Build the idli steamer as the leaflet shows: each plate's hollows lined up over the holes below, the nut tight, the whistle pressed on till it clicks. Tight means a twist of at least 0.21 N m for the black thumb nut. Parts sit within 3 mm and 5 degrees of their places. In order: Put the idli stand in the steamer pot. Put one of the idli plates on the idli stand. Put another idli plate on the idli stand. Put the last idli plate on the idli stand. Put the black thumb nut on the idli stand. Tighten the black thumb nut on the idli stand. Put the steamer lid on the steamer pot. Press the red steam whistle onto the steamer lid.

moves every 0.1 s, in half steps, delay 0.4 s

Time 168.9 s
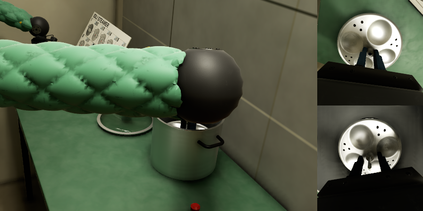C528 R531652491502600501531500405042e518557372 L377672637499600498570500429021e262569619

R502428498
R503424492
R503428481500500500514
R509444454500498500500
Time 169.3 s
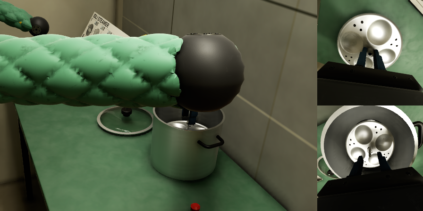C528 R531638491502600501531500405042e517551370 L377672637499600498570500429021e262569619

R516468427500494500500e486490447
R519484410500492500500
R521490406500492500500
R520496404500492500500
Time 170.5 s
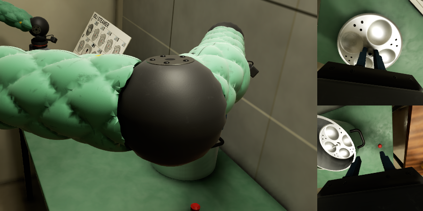C528 R541619449502600501542500409056e504547332 L377672637499600498570500429021e263569619

R506496475
R502498488
hold
hold
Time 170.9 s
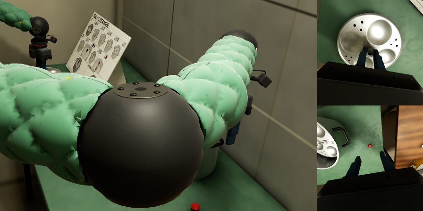C528 R545619434502600501546500411056e497550320 L377672637499600498570500429021e263569619

hold
L500490498
L500482498
L497468496
L497454496500502500500
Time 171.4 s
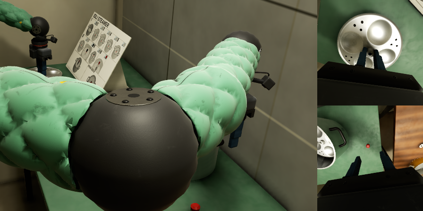C528 R546618432502600501546500411056e495551317 L377672637499600498570500429021e263570619

L501440496
L505430493500502500500
R499498496 L515428482500504500500
L527436466500506500500
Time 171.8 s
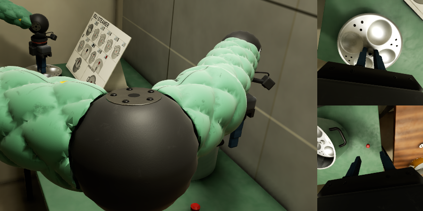C528 R546618432502600501546500411056e495551317 L377669637499600498570500429021e261569619

L543448447500510500500
L553460436500512500500
L556466429500512500500
L558466427500512500500
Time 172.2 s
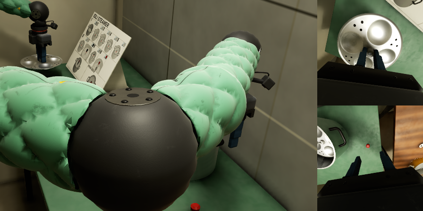C528 R546618432502600501546500411056e495551317 L380654635499600498568499427021e259567617

L556466427500512500500
L556466427500512500500e571516530
L558466427500510500500e577514531
L558466429500510500500e581512531
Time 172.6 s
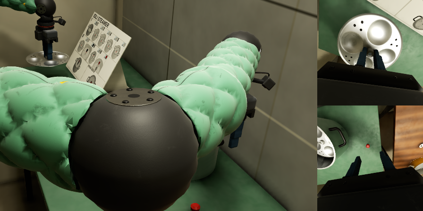C528 R546619432502600501546500411056e495551317 L391645621499600499562500421021e266569621

L560466427500512500500
L556466429500512500500
L558468427498512500500
L558468429498512500500
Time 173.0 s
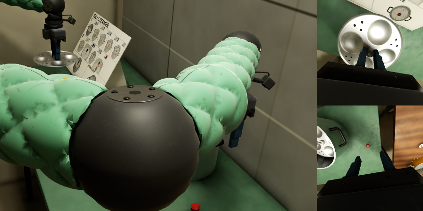C528 R546618432502600501546500411056e495550317 L402639608498600499556500417021e279572627

L556466427500512500500
L554466429500512498500
L558464427500512498500e605502511
L558468429500512500500
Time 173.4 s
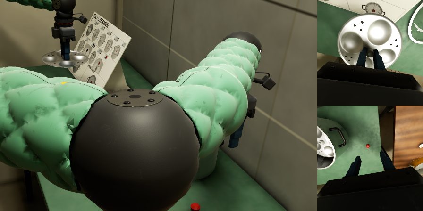C528 R546618432502600501546500411056e495550317 L416633592498600499548500412021e297575632

L560468429500512500500
L561472430500510500500
L563478434500510500500
L566484438500510498500
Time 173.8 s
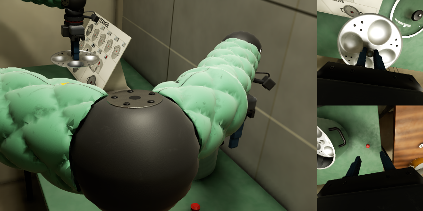C528 R546619432502600501546500411056e495551317 L429626576498600499540500408021e317576635

L570488437500510498500e613498481
L572490439500510500500
L572492441500510500500
L572494443500510498500
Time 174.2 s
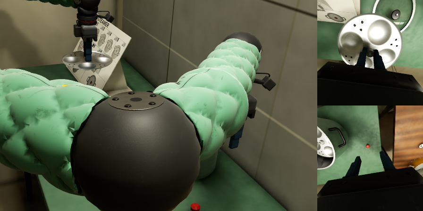C528 R546619431502600501546500411056e495551317 L445620560498600499531500405021e341577634

L574494443500510498500
L574494443500510498500
L574496441500510498500
L572496441500510498500
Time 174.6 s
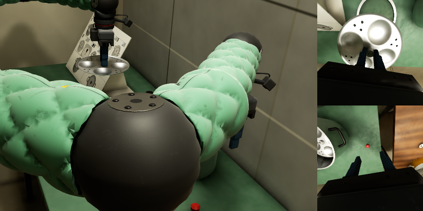C528 R546619431502600501546500411056e495551317 L461619546497600500524500403021e365576629

L574494441500510500500
L574494441500510500500e589496446
L572494443500510498500
L571494443500510498500
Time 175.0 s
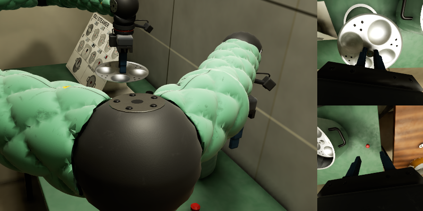C528 R546619431502600501546500411056e495551317 L478619534498600500516500401021e386577621

L572494443500510498500
L574494443500510498500
L576494440500510498500
L572496441500510498500
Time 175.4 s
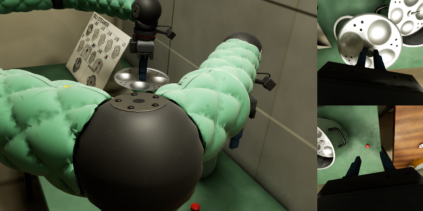C528 R546619431502600501546500411056e495550317 L494618522497600500510500400021e404576610

L569496445500510498500
L567496448500510498500
L556496455500508498500
L543500465500506498500
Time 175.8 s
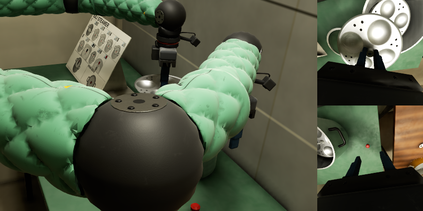C528 R546619431502600501546500411056e495550317 L513618507497600500501500400021e421575596

L529506478500504498500
L516514487500502500500
L509520493500502500500
L503522495
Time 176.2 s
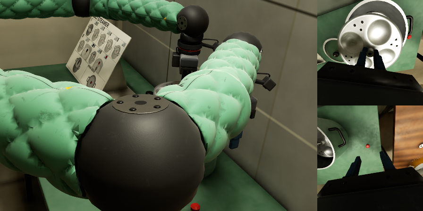C528 R546619431502600501546500411056e495550317 L527618496498600500494500400021e433574583

L500526498
L498530500
L498532502
L498530502
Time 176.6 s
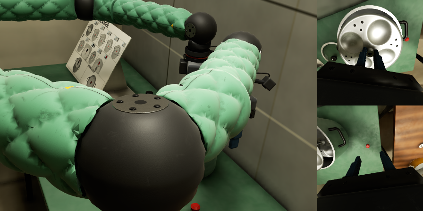C528 R546619431502600501546500411056e495550317 L531622493498600500492500400021e437576577

L496522503
L496514501
hold
L498498500
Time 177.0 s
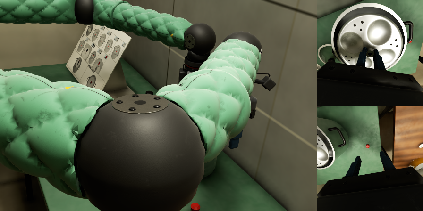C528 R546619431502600501546500411056e495550317 L532629493498600500492500400021e437579577

hold
hold
hold
hold
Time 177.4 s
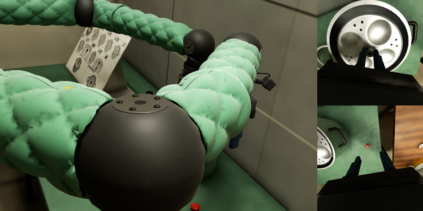C528 R546619431502600501546500411056e495550317 L532633493498600500492500400021e437582577

L494496503
L495496505
L494496503
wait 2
L498498500
L498502500
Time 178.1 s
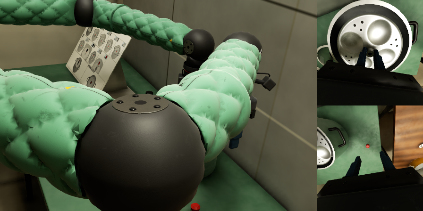C528 R546619431502600501546500411056e495550317 L531633493498600500492500400021e437582577

L498506498500498500500
L498506500
L498508500
L496508501
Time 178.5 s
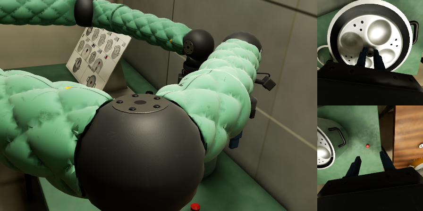C528 R546619431502600501546500411056e495550317 L531633493498600500492500400021e437582577

L496506501
L496504501
L496502501
hold
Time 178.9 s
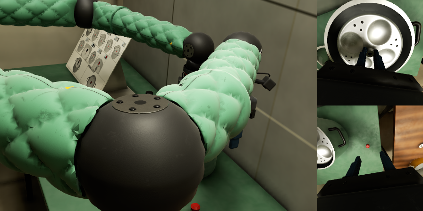C528 R546619431502600501546500411056e495550317 L531636493498600500493500400021e437583577

L498496500
hold
hold
L496502501
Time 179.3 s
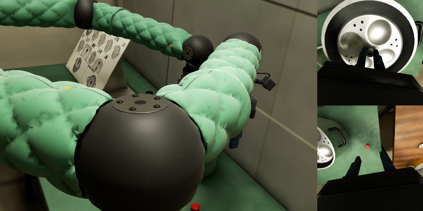C528 R546619431502600501546500411056e495550317 L531637493498600500493500400021e436584577

L496510501
L498516500
L498518500
L498514500
L498508500
L496506501
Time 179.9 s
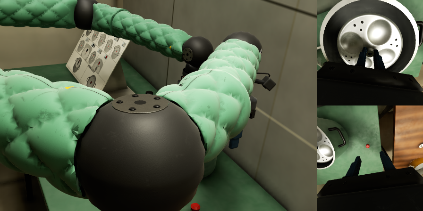C528 R546619431502600501546500411056e495550317 L531638493498600500493500400021e436584577

L496506501
L496506503
L496504503
L498500500
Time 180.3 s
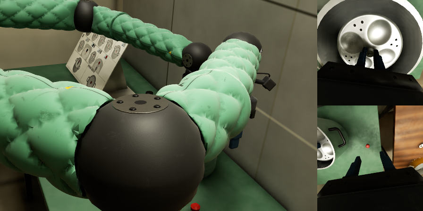C528 R546619431502600501546500411056e495550317 L531642493498600500493500400021e436586576

hold
hold
L496496501
L496496501498500498521
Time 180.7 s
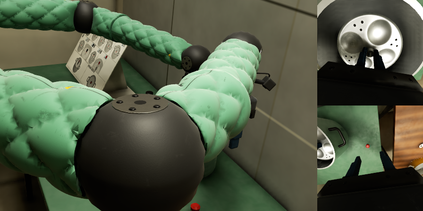C528 R546619431502600501546500411056e495550317 L531644493498600500493500400021e436587576

hold
L496498503500500500500
L498498500
hold
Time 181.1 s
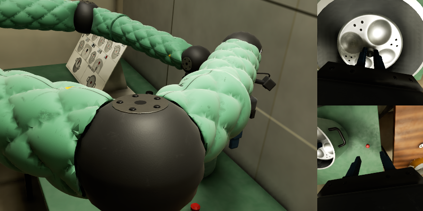C528 R546619431502600501546500411056e495550317 L531644493498600500493500400021e436587576

hold
hold
L496488501
L496476501
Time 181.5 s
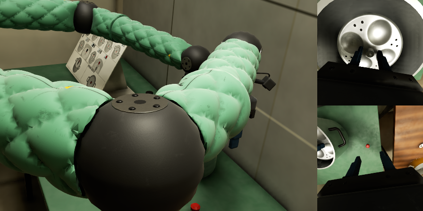C528 R546619431502600501546500411056e495550317 L531645493498600500493499400042e436588577

L496458501
L498444500
L498432502
L496428501
L491424505
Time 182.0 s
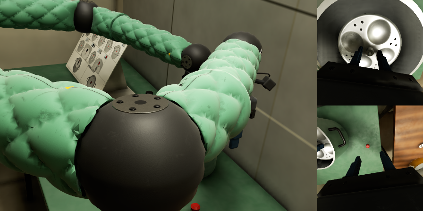C528 R546619431502600501546500411056e495550317 L531643493498600500493499400042e436587577

L481426511500498500524
L457450526500494500500
L433480542500490500500
L421498552500488500500
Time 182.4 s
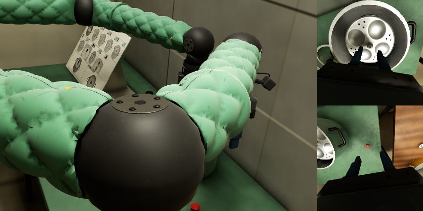C528 R546619431502600501546500411056e495550317 L531629493498600500493500400042e437580577

L417502553500486500500
L414506551498486502500
L413508553498488502500
L415508553500488502500
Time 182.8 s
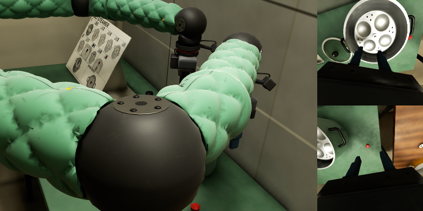C528 R546619431502600501546500411056e495550317 L523619499498600500498500400042e431575586

L415506555500486500500
L417506555500486500500
L413506555500486502500
L413506551500488502500
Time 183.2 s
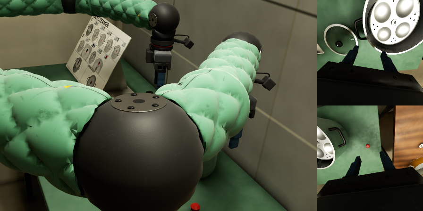C528 R546619431502600501546500411056e495550317 L507620509498600499506499400066e417577600

L414506551500488500500
L415506553500486500500
L417506553500486502500
L413508555500488502500
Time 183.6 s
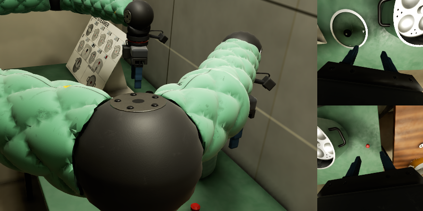C528 R546619431502600501546500411056e495550317 L486622522499600499518500402066e400578613

L415508553498488502500
L413508555498486500500
L415506555500488500500
L417506553500488502500
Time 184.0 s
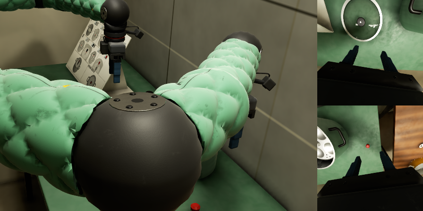C528 R546619431502600501546500411056e495550317 L468624534499600500528500404066e380580623

L422506550500488502500e410494517
L434504544500490500500
L446502534500492500500
L463502522500494502500
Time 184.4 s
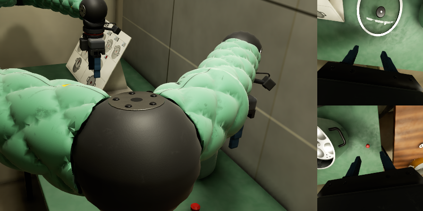C528 R546619431502600501546500411056e495550317 L449626545499600499537499407066e357581631

L478500513500496500500
L489500508500498500500
hold
hold
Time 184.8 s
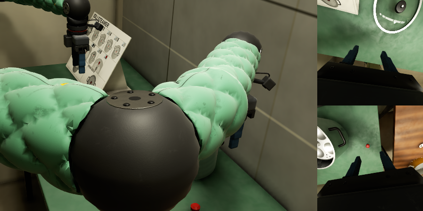C528 R546618431502600501546500411056e495550317 L435628555499600499544499410066e338579634

hold
hold
hold
L498498498
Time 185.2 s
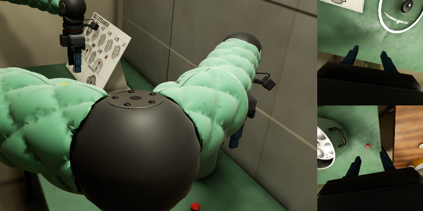C528 R546619431502600501546500411056e495550317 L432628557498600499546500411066e334579634

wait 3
R495496509500498500500
R493496519
R489498536500496500500 L498498500
R485498551500496500500
R480498570500494500500
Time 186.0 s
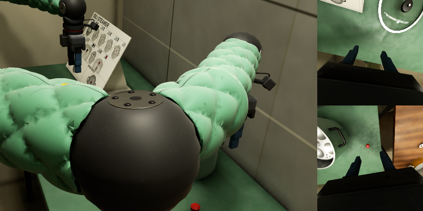C528 R546619431502600501546500411056e495550317 L432628556498600499546500411066e334579634

R476498584500492500500e542482579
R475498589500492500500e540480583
R473498591500492500500e539486585
R472500595500490500500
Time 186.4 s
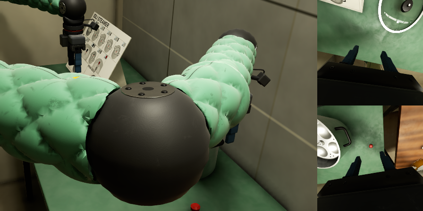C528 R544619439502600501548500412056e498550322 L432628556498600499546500411066e334579634

R473498595500490498500
R472500595500492500500
R473500591502492500500e528492595
R473500591502492500500
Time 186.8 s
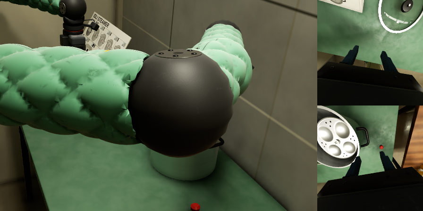C528 R539619458501600501554500416056e506546338 L432628556498600499546500411066e334579634

R473498593500492500500
R473498593500490500500
R475498591502490500500e516504599
R475498589502492500500e512502597
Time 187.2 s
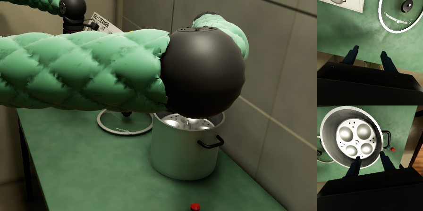C528 R534620479501600501559500419056e512544357 L432628557498600499546500411066e334579634

R475500591502492500500e509504602
R475502591502492500500
R475502591500492498500
R477508588500490498500
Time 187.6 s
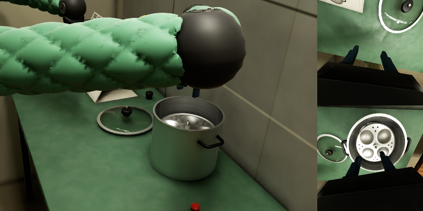C528 R528620500501600501565500424056e516543377 L432628557498600499546500411066e334579634

R478514584502490500500e496518598
R478522582502492500500
R478528582502492500500
R478534582502492500500
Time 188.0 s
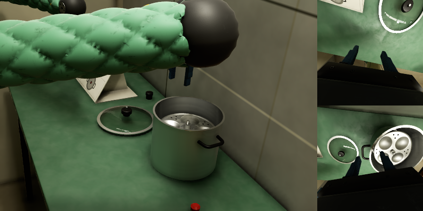C528 R523621521501600501569500428056e517543397 L432628557498600499546499411066e334579634

R478536584502492500500
R478538584500492500500e479538602
R480536582500492498500e474536599
R480536582502492498500e470540601
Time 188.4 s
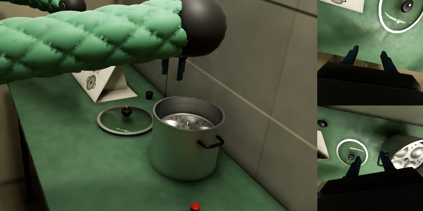C528 R519626540501600501574500433056e516546416 L432628557498600499546499411066e334579634

R478538584502492500500
R478538584502492500500
R478538582502492500500
R479536578502492498500
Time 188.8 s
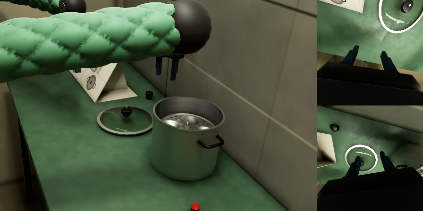C528 R514635559501600501578500437056e512552436 L432628557498600498546499411066e334579634

R478534574502492498500
R481532561502494500500
R483530549
R483530537
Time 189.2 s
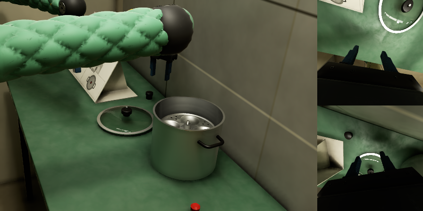C528 R509644578500600501582500442056e505560455 L432628557498600499546499411066e334579634

R482532531
R484534527
R487534520500498498500
R492536511
